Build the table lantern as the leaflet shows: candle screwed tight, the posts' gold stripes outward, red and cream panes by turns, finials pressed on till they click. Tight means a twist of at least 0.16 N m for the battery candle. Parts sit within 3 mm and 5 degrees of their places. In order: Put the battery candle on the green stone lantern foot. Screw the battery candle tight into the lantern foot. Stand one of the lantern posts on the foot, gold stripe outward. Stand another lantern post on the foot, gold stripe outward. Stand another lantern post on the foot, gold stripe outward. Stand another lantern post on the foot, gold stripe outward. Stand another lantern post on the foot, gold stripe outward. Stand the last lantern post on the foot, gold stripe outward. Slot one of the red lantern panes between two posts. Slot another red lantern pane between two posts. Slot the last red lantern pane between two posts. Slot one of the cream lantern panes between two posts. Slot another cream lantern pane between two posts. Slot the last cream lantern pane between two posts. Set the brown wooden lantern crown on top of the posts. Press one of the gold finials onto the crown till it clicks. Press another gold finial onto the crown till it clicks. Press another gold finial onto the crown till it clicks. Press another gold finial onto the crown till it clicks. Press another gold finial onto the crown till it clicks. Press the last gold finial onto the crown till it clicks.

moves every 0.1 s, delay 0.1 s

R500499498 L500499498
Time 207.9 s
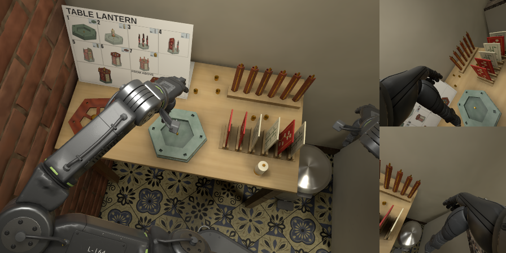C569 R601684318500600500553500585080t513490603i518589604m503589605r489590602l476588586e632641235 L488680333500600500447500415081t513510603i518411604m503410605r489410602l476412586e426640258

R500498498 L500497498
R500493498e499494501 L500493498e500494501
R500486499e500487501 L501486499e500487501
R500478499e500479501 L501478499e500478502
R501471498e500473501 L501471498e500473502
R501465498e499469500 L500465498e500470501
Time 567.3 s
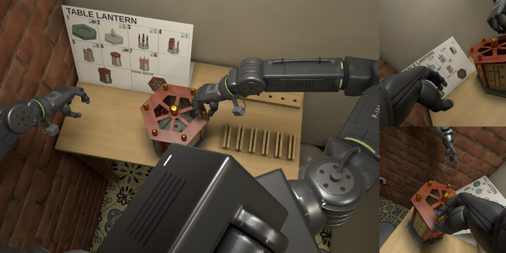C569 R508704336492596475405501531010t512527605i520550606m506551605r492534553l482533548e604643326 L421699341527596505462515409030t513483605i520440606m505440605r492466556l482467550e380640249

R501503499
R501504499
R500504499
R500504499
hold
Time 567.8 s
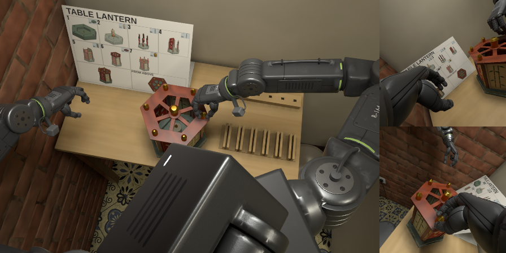C569 R508706336492596475405500531010t512527605i520550606m506551605r492534553l482533548e604644326 L421699341527596505462515409030t513483605i520440606m505440605r492466556l482467550e380640249

R501502499
hold
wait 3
R500500499
R500501499
R500502499
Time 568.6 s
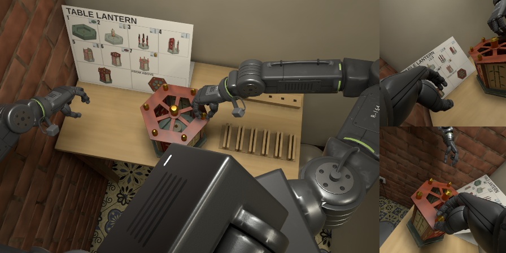C569 R508707337492596475405501531010t512527605i520550606m506551605r492534553l482533548e604644326 L421699341527596505462515409030t513483605i520440606m505440605r492466556l482467550e380640249

R501502499
Rt501503499m500499500
R501501499t500501500i500499500
Rt500499500i500501500m500501500
Rt500498500i500501500m500501500
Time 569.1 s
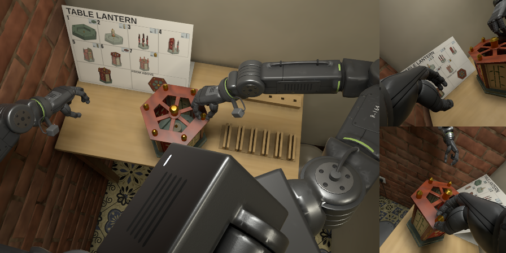C569 R508707337492596475405501531011t513527605i521550606m506552606r492534553l482533548e604645326 L421699341527596505462515409030t513483605i520440606m505440605r492466556l482467550e380640249

Rt500498500i500502500m500502500
Rt500497500i500503500m500503500
Rt500494500i500506500m500506500
Rt500492500i500509500m500508500r500500501l500500501
Rm500505500r500500502
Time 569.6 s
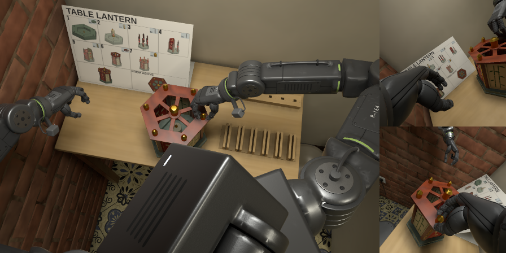C569 R508707337492596475405501531018t512523605i520554606m506555606r492534553l482533548e604645326 L421699341527596505462515409030t513483605i520440606m505440605r492466556l482467550e380640249

Rt500497500
Ri499501500l500500501
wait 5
R500497499501499500500
R500494499502498500500
R500491498505495499500
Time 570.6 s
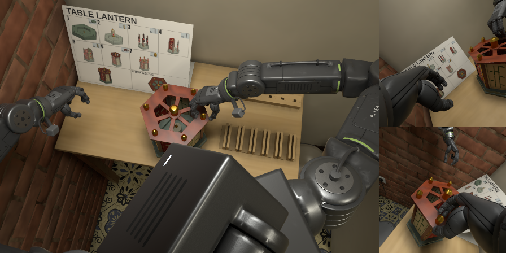C569 R508707337492597475405500530030t512518605i520561606m506560606r492534555l482533550e604644326 L421699341527596505462515409030t513483605i520440606m505440605r492466556l482467550e380640249

R500490498509490498500
R499491497514485497500
R498493496518481497500
R499495497518482497500
R499497497515484498500
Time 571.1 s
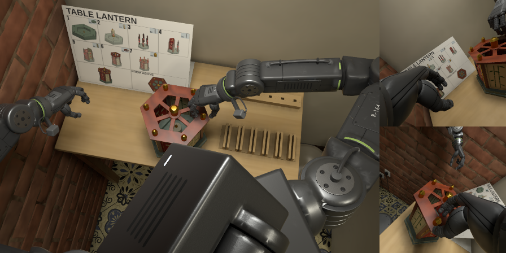C569 R507704336498599489401500515030t512518605i520561606m506560606r492534555l482533550e603643328 L421699341527596505462515409030t513483605i520440606m505440605r492466556l482467550e380640249

R500498498510490499500
hold
hold
hold
hold
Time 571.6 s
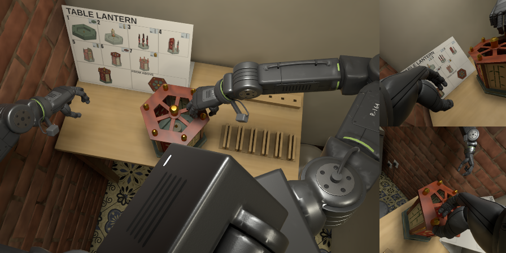C569 R507704337500600500400500504030t512518605i520561606m506560606r492534555l482533550e602643328 L421699341527596505462515409030t513483605i520440606m505440605r492466556l482467550e380640249

R501502499
R501504499
R501507499
R500509498
R500509498
R501508499
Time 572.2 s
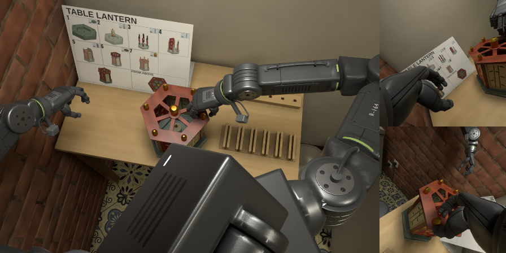C569 R507706336500600500400500504030t512518605i520561606m506560606r492534555l482533550e602644328 L421699341527596505462515409030t513483605i520440606m505440605r492466556l482467550e380640249

hold
hold
hold
Rt500506499i500495499m500496499
Rt500508500i500493500m500494500
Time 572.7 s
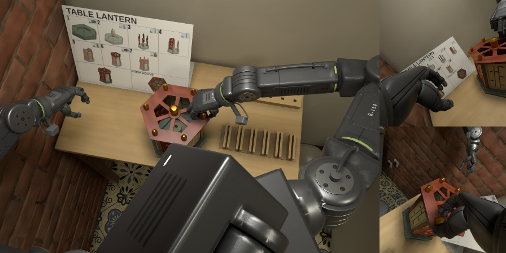C569 R507708337500600500400500504028t512519605i520560606m506560605r492534555l482533550e602644328 L421699341527596505462515409030t513483605i520440606m505440605r492466556l482467550e380640249

hold
Rt500505500i500495500m500495500
Rt500506500i500494500m500494500
Rt500506500i500494500m500494500
Rt500506500i500494500m500494500
